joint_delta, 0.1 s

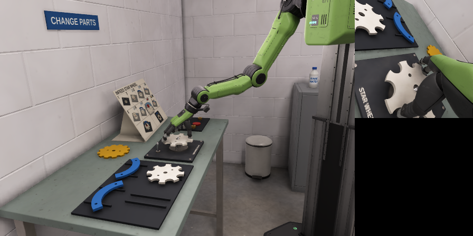R joints 21 13 62 -49 8, 587 -310 59, -6 -12 -99, 98 -20 -3, 96, tips 21 4 126, 24 133 108, 2 113 125, -10 40 66. Torso joints 933. Base. Camera 1107 745 512, -42 -86 -29, -89 45 -5

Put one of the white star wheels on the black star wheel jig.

R500500493507500493t499518500m501484503r500499501 B500500500
